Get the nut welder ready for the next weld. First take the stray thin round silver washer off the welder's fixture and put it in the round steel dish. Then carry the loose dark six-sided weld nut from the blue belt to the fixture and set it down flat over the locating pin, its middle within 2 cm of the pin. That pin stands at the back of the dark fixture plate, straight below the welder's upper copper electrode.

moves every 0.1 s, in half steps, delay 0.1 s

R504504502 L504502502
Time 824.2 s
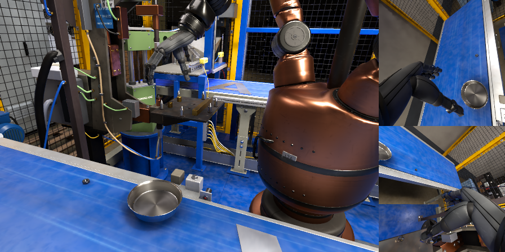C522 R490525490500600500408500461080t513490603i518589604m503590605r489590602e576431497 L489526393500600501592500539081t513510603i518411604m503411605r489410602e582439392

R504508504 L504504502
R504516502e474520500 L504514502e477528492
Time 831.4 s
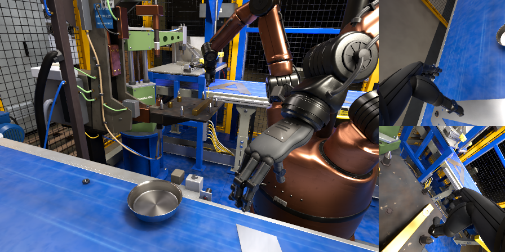C522 R529567556500600500527500596020t513517590i514563591m505536562r492534555e577473496 L530555324500600500587500550081t513510603i518411604m503411605r489410602e621473359

R515520517500516500500e502526558
R508524505500508498500e498524546
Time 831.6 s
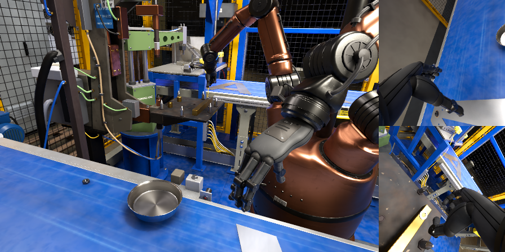C522 R531570559500600501535500594020t513517590i514563591m505536562r492534555e578476504 L530554324500600500587500550081t513510603i518411604m503411605r489410602e621473359

R506516502
hold
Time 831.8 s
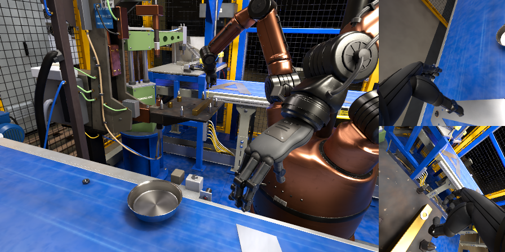C522 R531572559501600501537499593020t513517590i514563591m505536562r492534555e578477506 L530555324500600500587500550081t513510603i518411604m503411605r489410602e621473359

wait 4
R506502502 L506502504
R508502501
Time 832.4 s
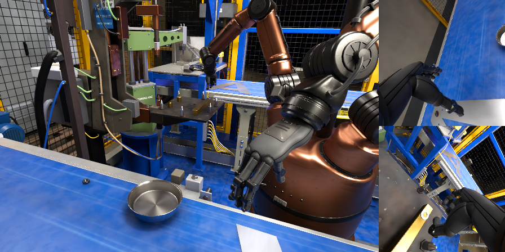C522 R531572559501600501537499593020t513517590i514563591m505536562r492534555e578477506 L530555324500600500587500550081t513510603i518411604m503411605r489410602e621473359

L504502504
hold
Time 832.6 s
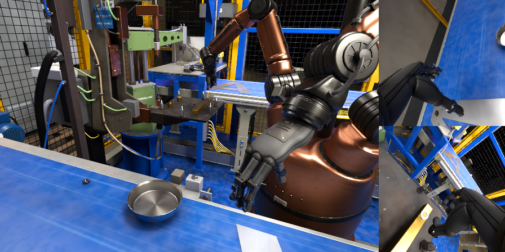C522 R532572559501600501537499593020t513517590i514563591m505536562r492534555e578477506 L530555325500600500587500550081t513510603i518411604m503411605r489410602e621473359

hold
R504514502t500501500i500499500
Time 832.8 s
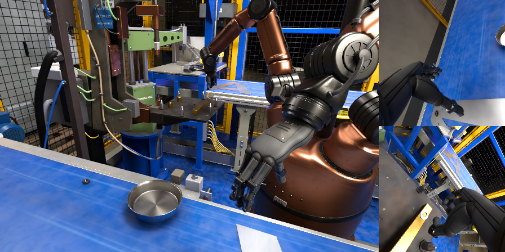C522 R532572559501600501537499593020t513517590i514563591m505536562r492534555e578477506 L530555325500600500587500550081t513510603i518411604m503411605r489410602e621473359

R502530502t500504500i500496499m500500499
R500544502t500502500i500497500m500501500e490530547
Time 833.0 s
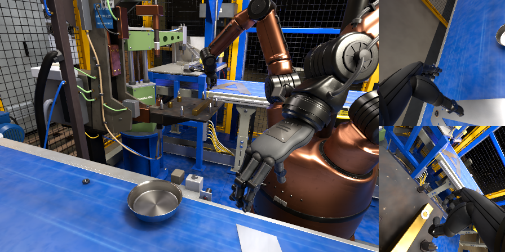C522 R532574559501600501537499593019t513517590i514562591m505536562r492534555e578478507 L530555325500600500587500550081t513510603i518411604m503411605r489410602e621473359

R500548502t501504499i501495499m500500499r500500499
R500540502t500499500i500500501m500500501r500500501
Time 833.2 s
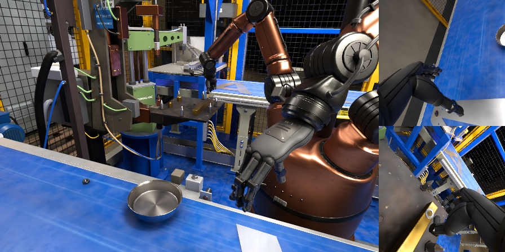C522 R531579559501600501537499593016t513519590i514560591m505537562r492534555e578480511 L530555325500600500587500550081t513510603i518411604m503411605r489410602e621473359

R502530502t500503500i500496499m500500499r500500499
R504522500t500499501i500502501m500500501r500500501
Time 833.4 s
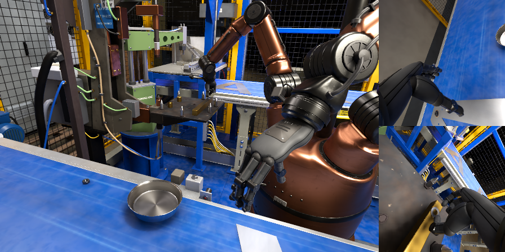C522 R531583559501600501537499593015t514520590i514559591m505537562r492534555e577483515 L530555325500600500587500550081t513510603i518411604m503411605r489410602e621473359

R504518500
hold
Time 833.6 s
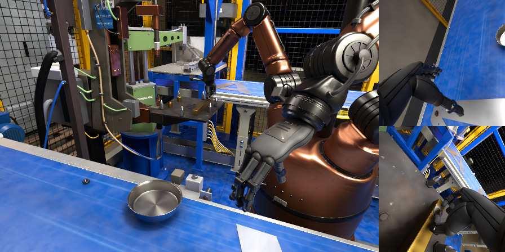C522 R531585559501600501537499593014t514520590i514558591m505537562r492534555e577484516 L530555325500600500587500550081t513510603i518411604m503411605r489410602e621473359

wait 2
Rt501504500i500496500
hold
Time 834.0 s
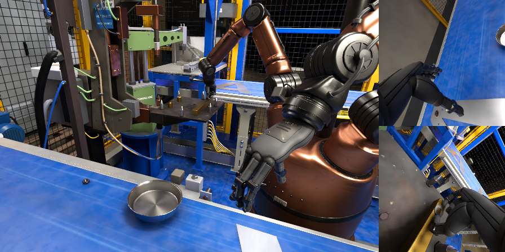C522 R531585559501600501537499593015t514520590i514559591m505537563r492534556e576485517 L530555325500600500587500550081t513510603i518411604m503411605r489410602e621473359

hold
Rt500503500i500496501
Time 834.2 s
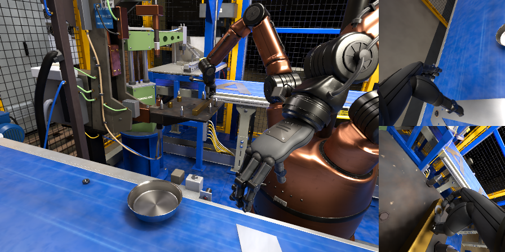C522 R531585559501600501537499593011t514522590i514556591m505537563r492534556e576485517 L530555325500600500587500550081t513510603i518411604m503411605r489410602e621473359

Rt500499500i500500501r500500499
Rt500501499i500498499m500500498r500500498
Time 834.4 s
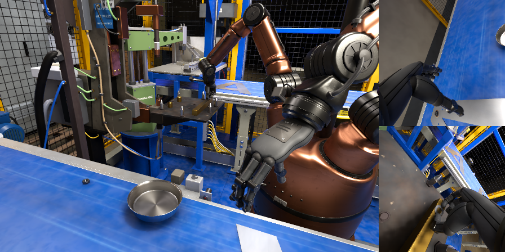C522 R531585559501600501537499593010t514523590i514555591m505537563r492534556e576485517 L530555325500600500587500550081t513510603i518411604m503411605r489410602e621473359

R504504502t500502499i500497499m500500497r500500497
R504502502t500504499i500496499
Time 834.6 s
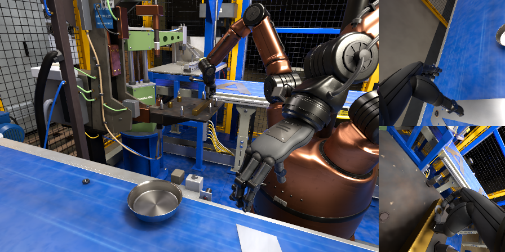C522 R531585559501600501537499593010t514523590i515555591m505537561r492534555e576485517 L530555325500600500587500550081t513510603i518411604m503411605r489410602e621473359

Rm500500497r500500498
R504502502r500500498
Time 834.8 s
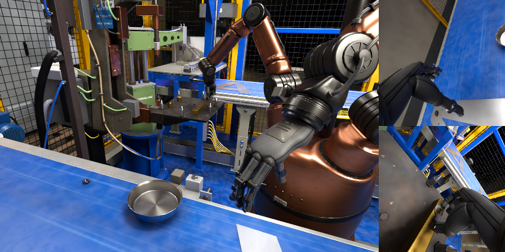C522 R531585559501600501537499593010t514523590i515555591m505537560r492534553e576485517 L530555325500600500587500550081t513510603i518411604m503411605r489410602e621473359

R504500500m500500497r500500498
R504494500r500500498
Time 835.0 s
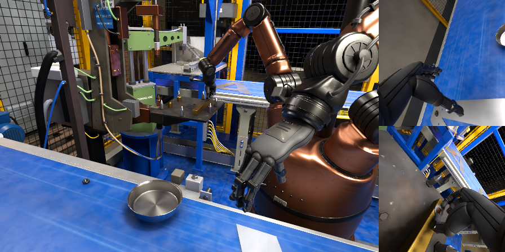C522 R531585559501600501537499593010t514523590i515555591m505537558r492534552e577484517 L530555325500600500587500550081t513510603i518411604m503411605r489410602e621473359

R504488502
R504478502i501496499m500500498r500501498
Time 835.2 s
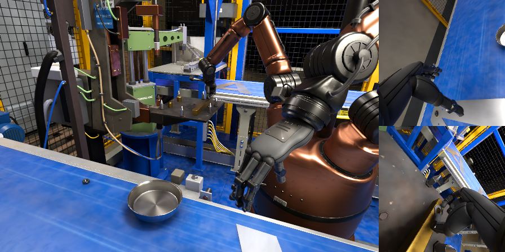C522 R531584559501600501537499593009t514523590i515555591m505537557r492534551e577484516 L530555325500600500587500550081t513510603i518411604m503411605r489410602e621473359

R502468502t500502499i500497499
R502460504t501502499m500501500r500501500
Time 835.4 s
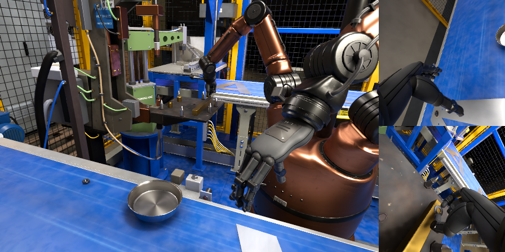C522 R531581559501600501537499593009t514523590i515554591m505537556r492535549e577483514 L530555325500600500587500550081t513510603i518411604m503411605r489410602e621473359

R502456504m500500501
R504462502r500500501
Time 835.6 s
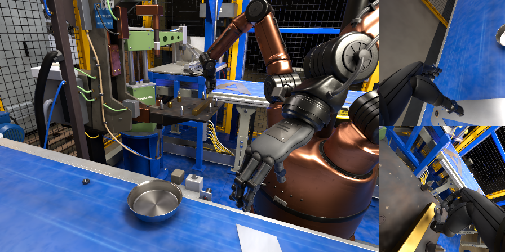C522 R531577560501600501537499593010t514523590i515554591m505537555r492535549e577480511 L530555325500600500587500550081t513510603i518411604m503411605r489410602e621473359

R504472500
R504486500
